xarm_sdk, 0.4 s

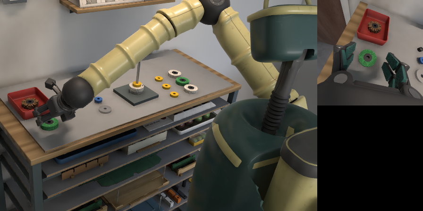R 546 426 64, 69 17 -71, 24 -97 0, 82. Camera -475 659 756, 73 -45 -52, -46 -88 12
arm.set_servo_cartesian([545.8, 426.0, 64.1, 179.9, -44.9, 13.7])
arm.set_gripper_position(623)

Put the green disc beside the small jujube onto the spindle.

arm.set_servo_cartesian([559.8, 431.2, 44.8, 180.0, -45.1, 13.6])
